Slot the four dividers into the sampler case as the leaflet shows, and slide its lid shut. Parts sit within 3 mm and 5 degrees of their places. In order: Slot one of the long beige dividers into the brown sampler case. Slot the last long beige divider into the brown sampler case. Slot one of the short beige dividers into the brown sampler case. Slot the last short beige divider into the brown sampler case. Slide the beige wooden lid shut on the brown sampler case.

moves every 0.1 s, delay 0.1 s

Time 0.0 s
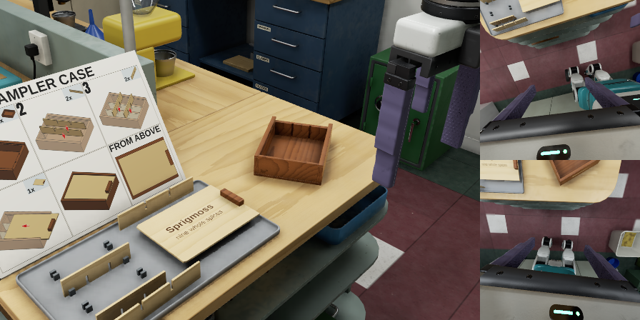C531 R588588448500600500578500563128e648549482 L556578381500600500579499562128e551532309

hold
B501500502
B503500509
B506500518
B508500527
R499500500 B511500535
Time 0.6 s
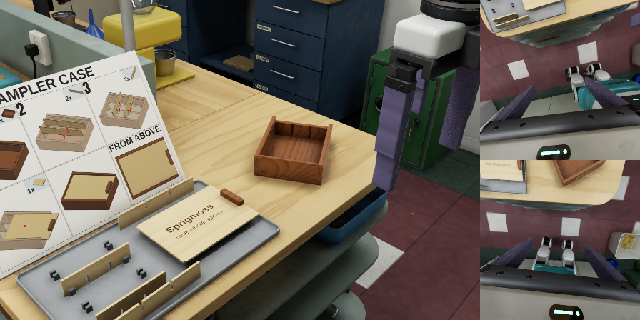C531 R584588447500600500575500566128e645549483 L555578379500600500576499565128e552532307

L500500499 B514501544
B517501551
B518501558
B520501564
R500500499 B522501569
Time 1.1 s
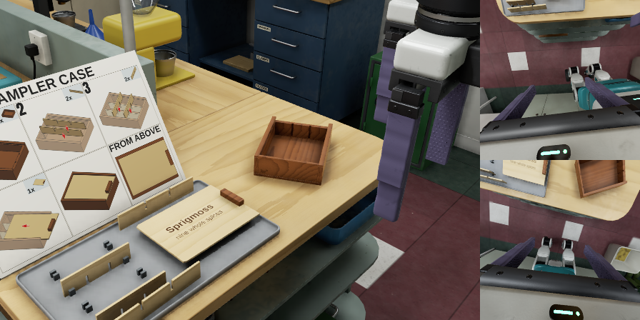C531 R566588440500600500562500579128e620549487 L550578368500600501563499578128e560532297

B523502573
B524502576
L500500499 B525502579
B526502581
B526502581
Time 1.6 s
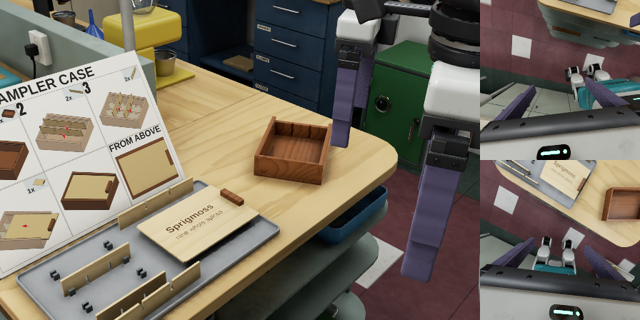C531 R542588422500600500537500593128e581549483 L547578348500600501538499593128e576532284

B525502580
B525502579
B524501576
B523501573
B521501568
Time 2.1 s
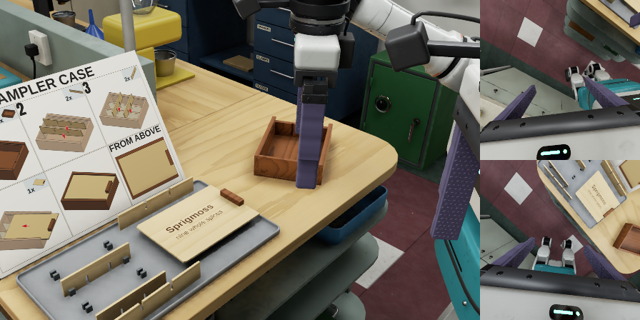C531 R521588395501600500505500600128e535549463 L550578327500600501506499600128e601532275

B520502563
B518501557
B516501550
B513500542
B511500534
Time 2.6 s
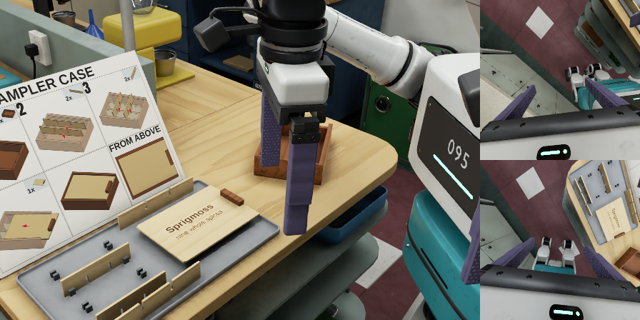C531 R514588376500600500485500599128e516549447 L555578315500600501486499599128e614532274

B508500526
R500500501 B505500517
L499500501 B503500508
hold
hold
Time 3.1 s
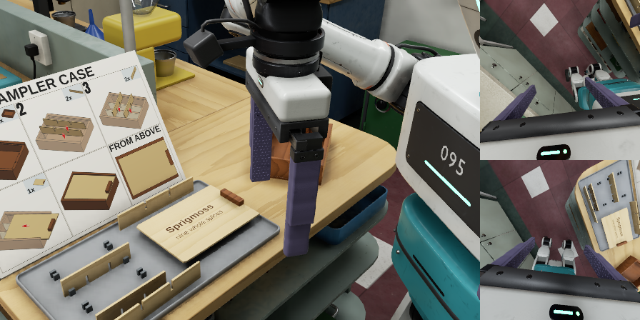C531 R512588370500600500478500598128e508549439 L557578311500600501479499598128e620532275

hold
hold
R495507503500498500460e500499507
R488515508500495500460e499498514
R477526513500491500460e499497523
R469536518500488500500e498502528
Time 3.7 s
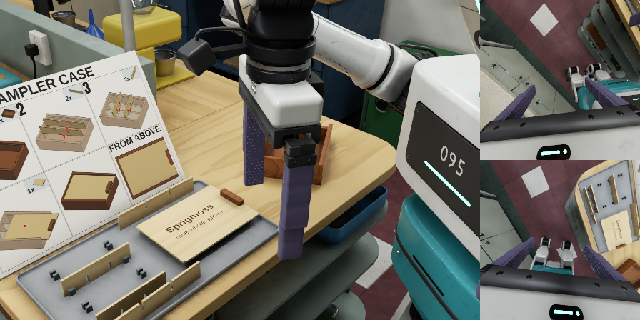C531 R510591371500600500475500597128e508549442 L557578311500600501479499598128e620532275

R465542521500486500460e493516527
R464544521500485500460e490526524
R464543522500485500460e490529521
R465542523500486500460e493527522
R464544524500486501477e495526521
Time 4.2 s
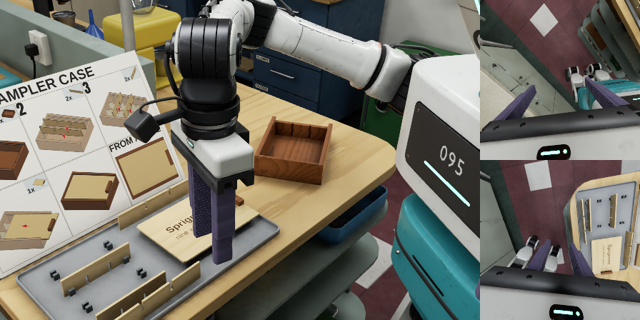C531 R491613382501600500450500587039e504558455 L557578312500600501479499598128e620532275

R464544524500485501500e496526518
R467542522500486501500e498523516
R471537518500488501500e498524511
R481528511500492501500
R491519504
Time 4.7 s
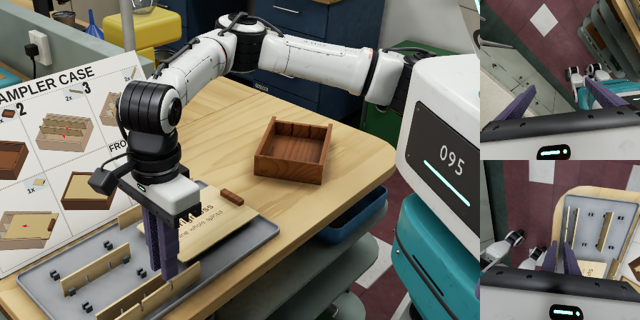C531 R472638395501600500429500570016e502574465 L557578312500600501479499598128e620532275

R497510501
R499503500500500500500
hold
hold
hold
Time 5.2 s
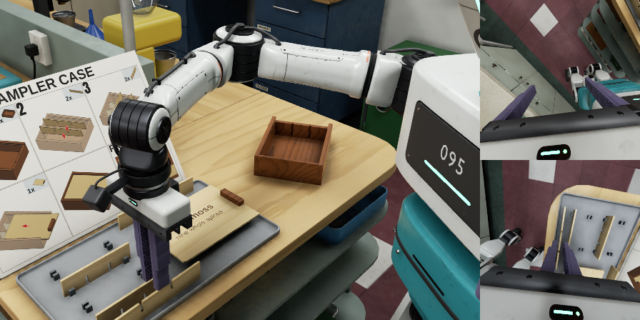C531 R471641396501600500428500569016e502575465 L557578312500600501479499598128e620532275

hold
R500506499
R500513499500499500500
R499519499
R499522500
R499519500
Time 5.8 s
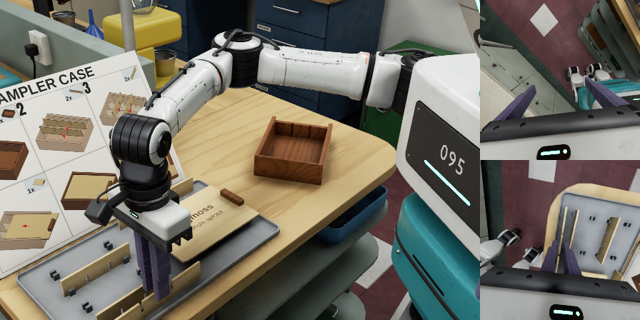C531 R471647395501600500427500568016e501578464 L557578312500600501479499598128e620532275

R500514500
R499507499
hold
hold
R501499500500500500484
hold
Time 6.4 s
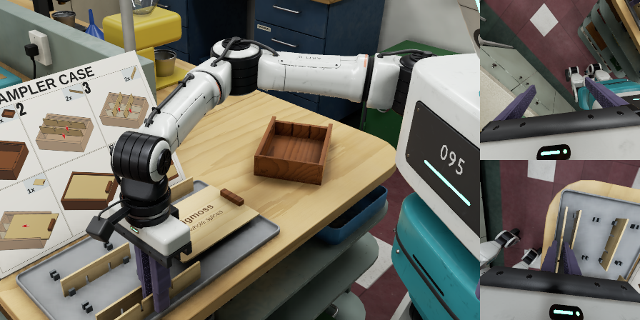C531 R470653395501600500427500568016e501581464 L557578312500600501479499598128e620532275

R500500500
hold
hold
hold
R500491501
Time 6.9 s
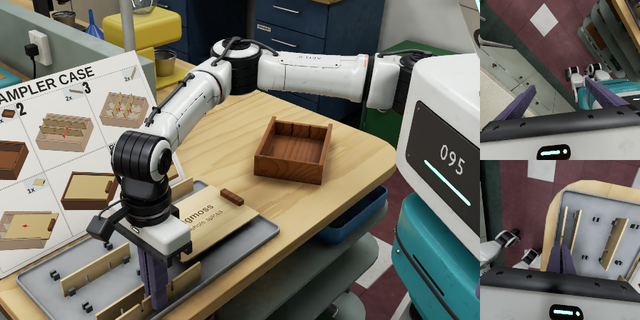C531 R470652395500600500427500569003e501581464 L557578312500600501479499598128e620532275

R500480501
R501465502
R503457507500499500500e503478506
R510466521500497500500
R517482535500496500500
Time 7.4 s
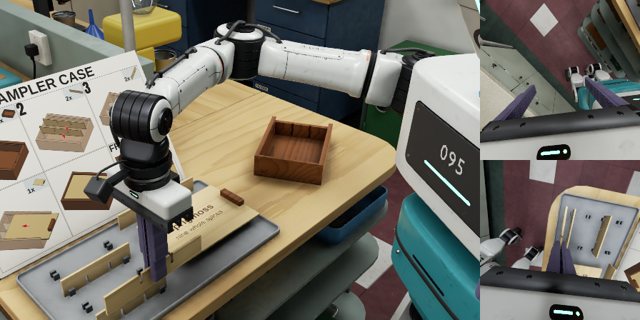C531 R471637398500600500426500568003e502575466 L557578311500600501479499598128e620532275

R523494547500495500500
R527499553501494499500
R528501555501494499500
R528501555501494499500e533503550
R529501556501493499500e539503549
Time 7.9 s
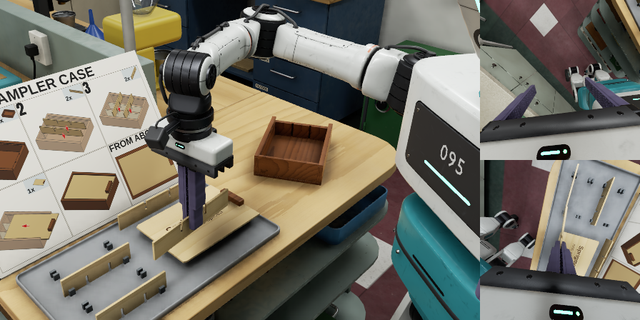C531 R485634424499600500420499560003e513574491 L557578312500600501479499598128e620532275

R530501557501493499500
R530501558501494499500
R529501557500494499500
R528501555500494499500
R528500555501494499500
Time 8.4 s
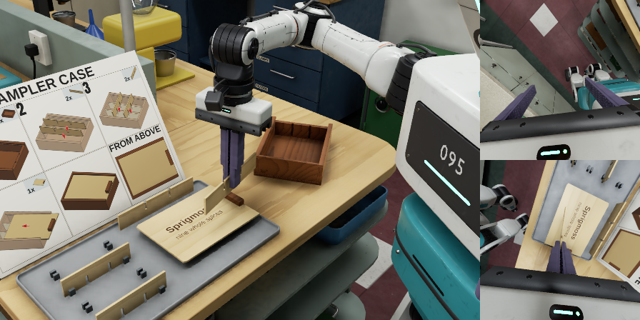C531 R501634455499600499413500550003e540579516 L557578312500600501479499598128e620532275

R530500556501493499500
R531500556501493499500
R530501556501494499500e563517507
R528501555501494499500e561513502
R526501556501494499500e558499497
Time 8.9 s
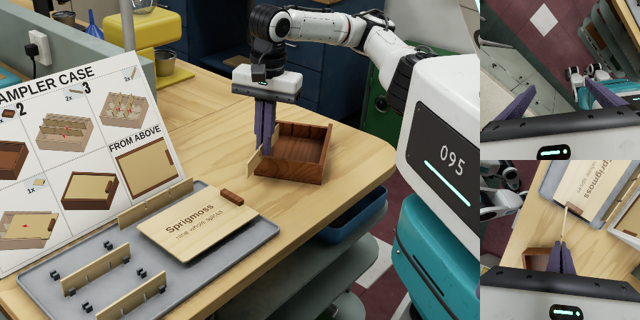C531 R517634484499600499408500539003e575586526 L557578312500600501479499598128e620532275

R526501557501494499500e557484493
R525500555501494500500e552478489 Le500500499
R523501551501494501500e540485488
R516506535502496500500e527494491
R508512518501498500500e514498495
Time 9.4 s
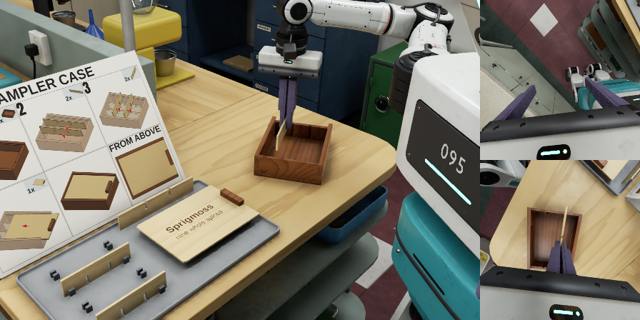C531 R531635513500600499404500528003e604581521 L557578312500600501479499598128e620531274

R503512507e506501498
R500509501e501502500
Re501501500
hold
R500500500
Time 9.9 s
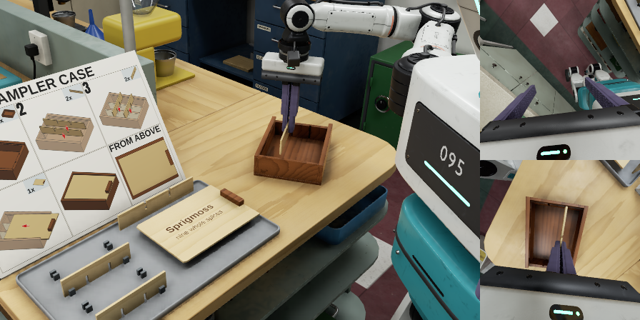C531 R532640516500600500404500527003e607581520 L557578312500600501479499598128e620532275

hold
hold
hold
R499500499
R497502499
R496503498
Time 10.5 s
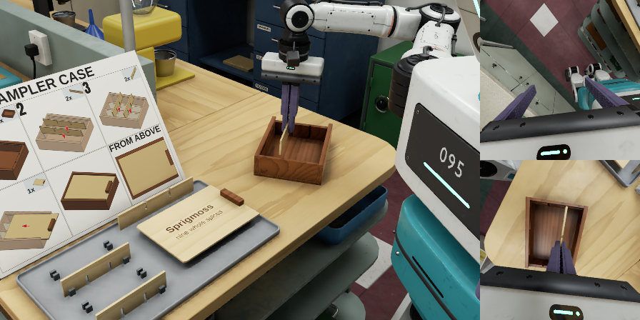C531 R532640515500600500404500527003e607581520 L557578312500600501479499598128e620532275

R497504499
R499504499
R500504499
R500504497
R500504498
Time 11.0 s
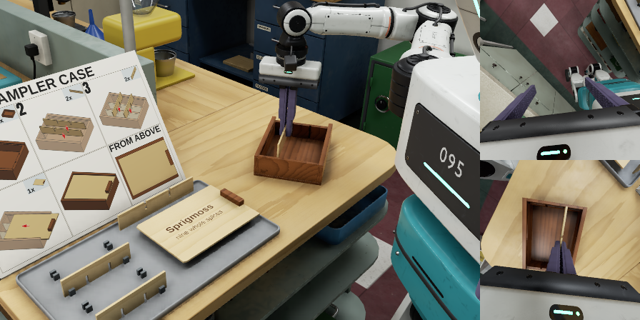C531 R531642515500600500404500527003e606581520 L557578312500600501479499598128e620532275

R500503500
R501502500
R502502500
R502502499
R503502499
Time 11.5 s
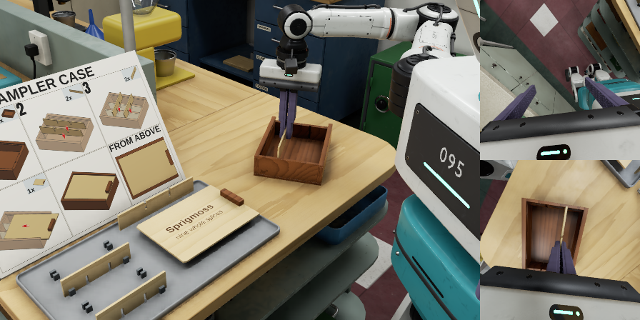C531 R531643514500600500404500527003e607581520 L557578311500600501479499598128e620532275

R502502500
R501504500
hold
hold
hold
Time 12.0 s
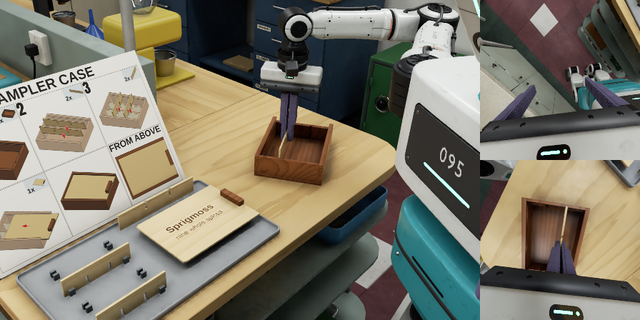C531 R532644514500600500404500527003e607580520 L557578312500600501479499598128e620532275

R500506500
R500512500
R501516500
R500516500e501503500
R500511500e501503500
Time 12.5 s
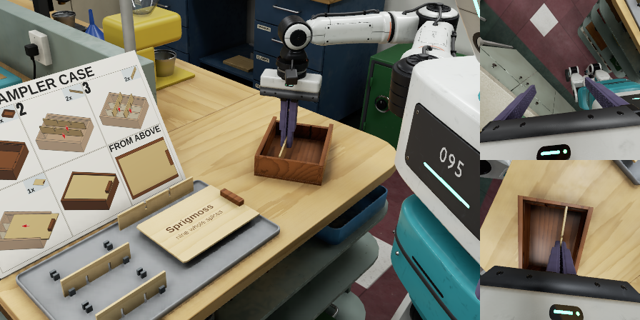C531 R532650514500600500404500527003e607580520 L557578312500600501479499598128e620532275

R500506500500500500515e498503501
R500503500500499500511
hold
hold
R500500500500500500500
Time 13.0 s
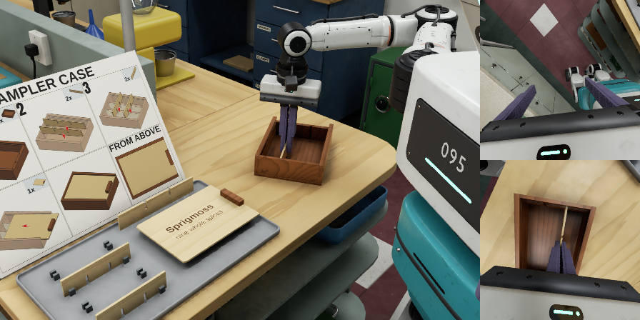C531 R532652514500600500404500526013e607582520 L557578311500600501479499598128e620531274

hold
hold
hold
R500492500
R500481500
R500468498
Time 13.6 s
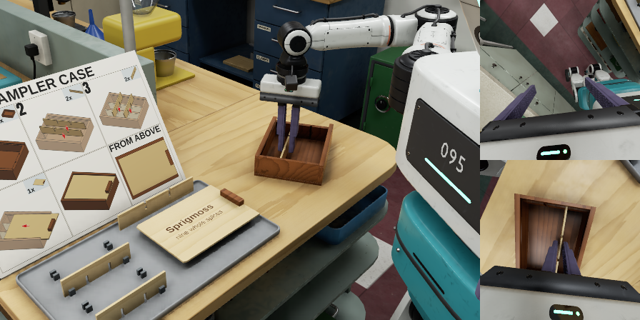C531 R532651514500600500404500527014e607581520 L557578312500600501479499598128e620531274

R497461494500501500508
R486469486500503499500e479500508
R473482479500506499500
R462494471500508500500
R456501466500510500500
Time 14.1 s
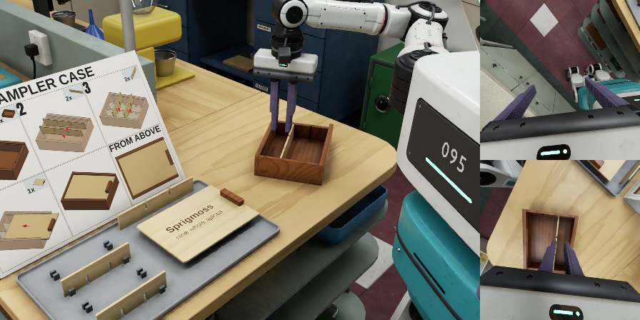C531 R526635509500600500405500531022e599580523 L557578312500600500479499598128e620531274

R453504463500510500500e438503506
R452504462500510500500
R453503462500510500500
R453502462500510501500
R453503462500511501500
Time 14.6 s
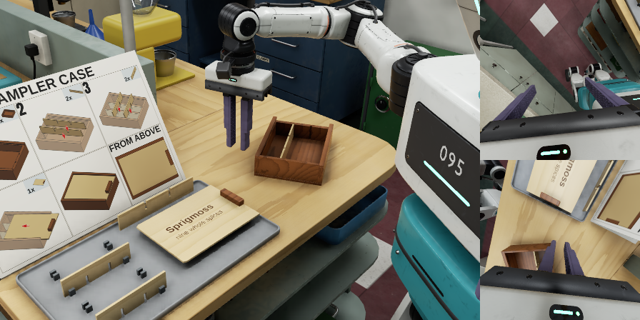C531 R500637489501600501412501548022e565581525 L557578312500600500479499598128e620532275

R453504463500511501500
R453503463499510501500
R454501464500509501500e451503472
R458502467500509501500e458501471
R464504473500508501500e467500474
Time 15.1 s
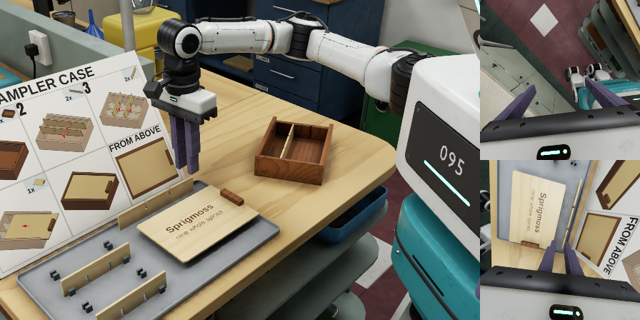C531 R475638469502600500424501564022e534585512 L557578312500600500479500598128e620532275

R478508484500505501500
R490509493
R497507499
hold
R500500501500500501500
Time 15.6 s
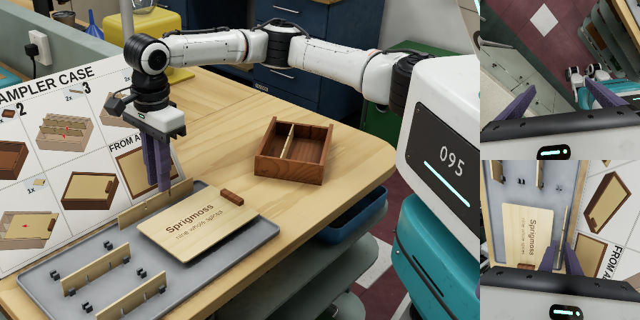C531 R464642460501600501429500570022e524585504 L557578312500600501479499598128e620532275

R500500500
hold
R500501500
R500506501
R499513502
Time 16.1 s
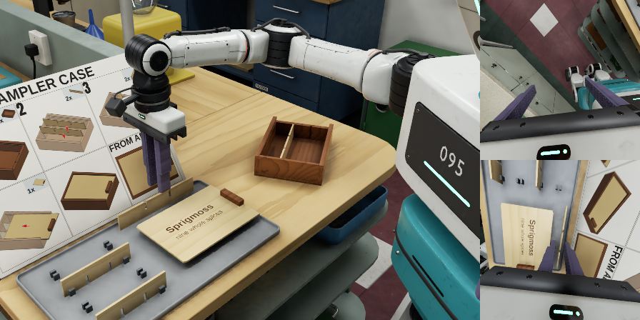C531 R464642460500600501429500570022e524586505 L557578312500600501479499598128e620532275

R499519502
R499521502499500500500
R500518501
R500513500
R500507499
